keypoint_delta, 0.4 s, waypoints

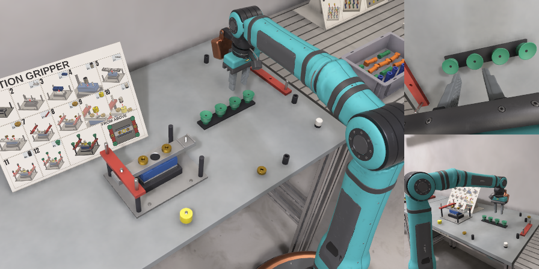R 156 924 1136, -1 100 0, -78 -1 -62, 40. Base. Camera 1031, 3 72 70, 100 -4 0

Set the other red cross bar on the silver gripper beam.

R611518626506499506498500497
